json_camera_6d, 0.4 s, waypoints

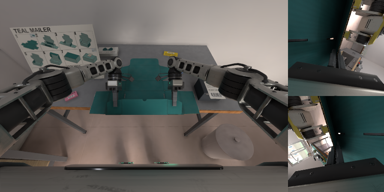R 157 40 550, 0 100 7, 2 -7 100, 3. L -148 43 550, 1 100 7, 2 7 -100, 3. Base. Head 0 56. Camera 519, 0 -56 -83
{"right": {"position": [0.157, 0.040, 0.550], "rotation": [-1.000, -0.003, 0.016, 0.016, -0.072, 0.997], "gripper": 0.003}, "left": {"position": [-0.148, 0.043, 0.550], "rotation": [1.000, -0.007, 0.022, 0.022, 0.070, -0.997], "gripper": 0.003}, "base": [0.000, 0.000, 0.000], "head": [-0.002, 0.978]}

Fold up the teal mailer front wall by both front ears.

{"right": {"position": [0.158, 0.049, 0.539], "rotation": [-1.000, 0.010, -0.007, -0.009, -0.234, 0.972], "gripper": 0.001}, "left": {"position": [-0.149, 0.053, 0.540], "rotation": [1.000, -0.005, 0.006, 0.007, 0.230, -0.973], "gripper": 0.000}, "base": [0.000, 0.000, 0.000], "head": [-0.002, 0.978]}
